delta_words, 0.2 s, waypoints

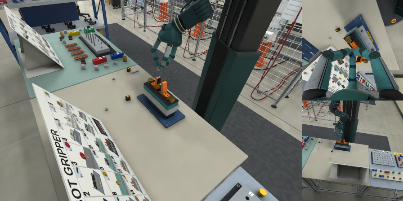R 52 361 609, -28 94 -22, 85 13 -51, 11, tips 0 -15 152, 10 6 151, -14 8 152. Base. Camera 551, 2 68 73, 100 -4 0

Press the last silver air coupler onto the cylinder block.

R right 6 down 75 away 13 tipaway 2 ccw 4 tipleft 1 close 11t500510495i493497497m515494492 B500500500
